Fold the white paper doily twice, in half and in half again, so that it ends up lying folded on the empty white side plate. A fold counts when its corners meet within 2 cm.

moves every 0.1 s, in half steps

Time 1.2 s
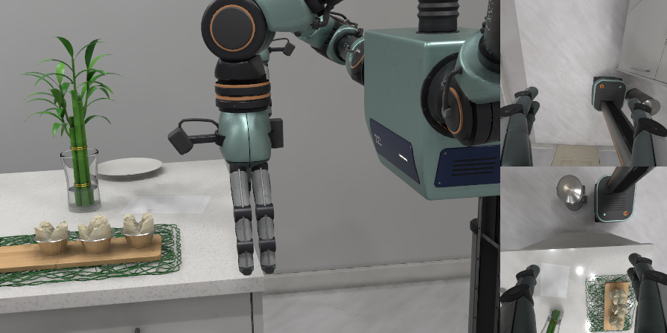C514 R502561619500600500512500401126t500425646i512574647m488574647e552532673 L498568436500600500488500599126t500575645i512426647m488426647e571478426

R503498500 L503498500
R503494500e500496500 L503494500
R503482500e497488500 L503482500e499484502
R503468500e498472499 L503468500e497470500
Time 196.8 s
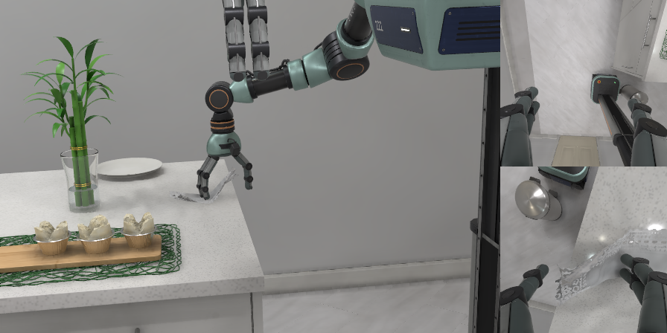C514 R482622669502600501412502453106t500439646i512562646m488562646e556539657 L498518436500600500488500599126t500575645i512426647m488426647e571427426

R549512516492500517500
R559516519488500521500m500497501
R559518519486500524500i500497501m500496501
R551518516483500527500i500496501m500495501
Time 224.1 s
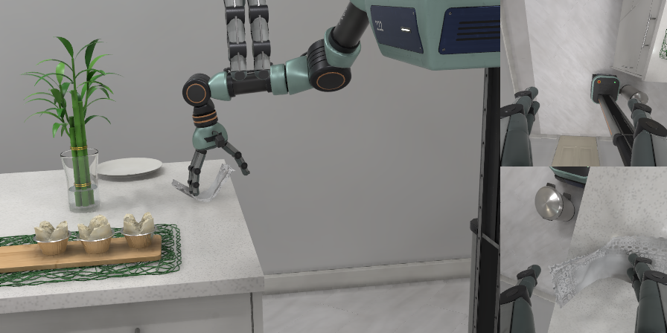C514 R477615667517598508413519455126t500427646i512573647m488573647e544545649 L498517436500600500488500599126t500575645i512426647m488426647e571427426

R473506486500500500500t500501500i500499500m500499500
R483512489503500497500i500499500
R492514494503500497500t500503501m500498501
R498510496503500497500t500508503i500495502m500495502
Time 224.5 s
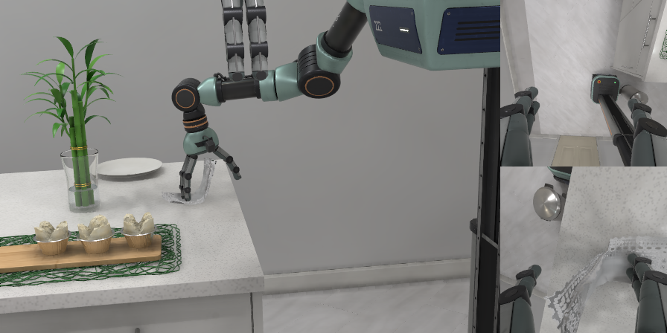C514 R472618665519598509413521456126t500428646i512572647m488572647e539547644 L498518436500600500488500599126t500575645i512426647m488426647e571427426

R504506498503500497500t500502501i500499501m500498501
R512502504504500495500t500509502i500493502m500492502
R522502510t500516503i500486504m500486504
R536502519t500524503i500480504m500480504
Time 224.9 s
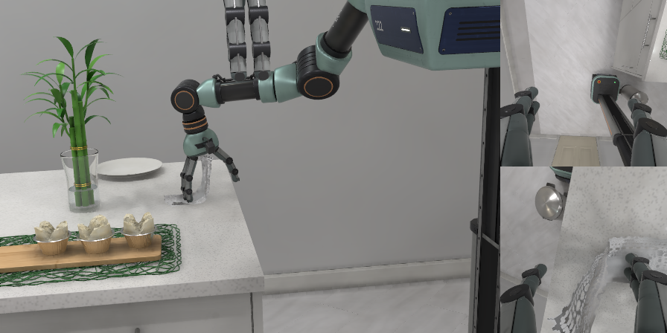C514 R474618665520597510413522456111t500438649i512567649m488567648e539547644 L498518435500600500488500599126t500575645i512426647m488426647e571427426

R544504522t500491497i500502498m500503498
R546506522i500509496
R537506517i500513495m500513495
Ri500508497m500507497
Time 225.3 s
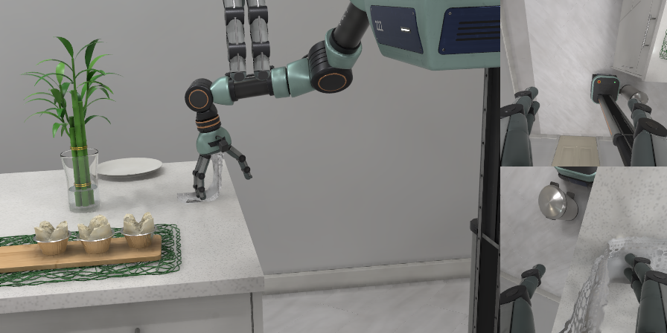C514 R481618669520597510413522456121t500431646i512570646m488570646e546545650 L498517436500600500488500599126t500575645i512426647m488426647e571427426

hold
R503500500i500501500
Rm500500501
Ri500499500m500499501
